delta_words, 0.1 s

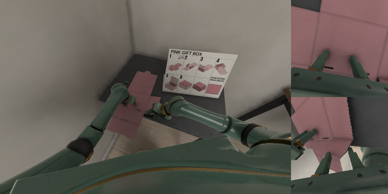R 36 555 250, -54 82 18, 78 57 -26, 46. L -111 594 366, 10 95 30, 94 0 -33, 60. Base. Camera 1461, 0 82 57, 100 0 0

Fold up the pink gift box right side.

R left 5 up 6 away 7 tipaway 0 close 1 L right 1 down 7 near 3 tipnear 1 open 1 B500500500
